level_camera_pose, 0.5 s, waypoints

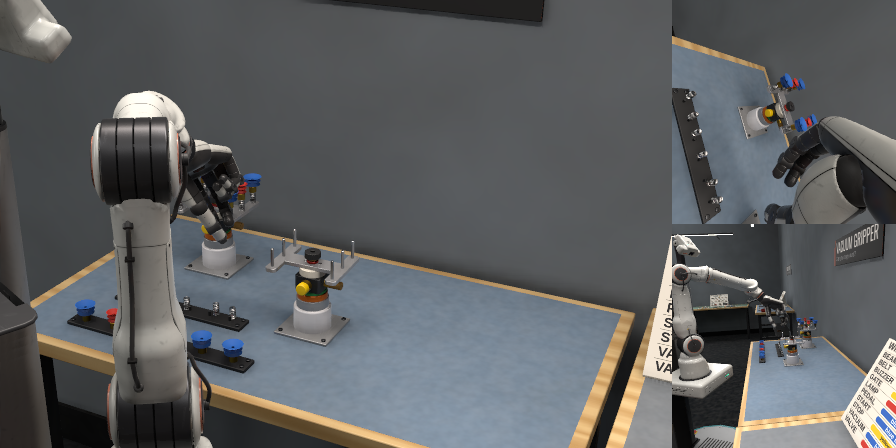R -204 716 1591, 42 91 2, -4 0 100, 35, tips 21 38 177, 34 94 178, 9 94 178, -14 57 93, -30 56 85. Camera 917, 1 41 91, 100 -1 0
R449679648542591502496500600035t500500500i500500500m500500500r500500500l500500500

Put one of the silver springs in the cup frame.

R449679648542591502496500600051t500478503i497526504m499477480
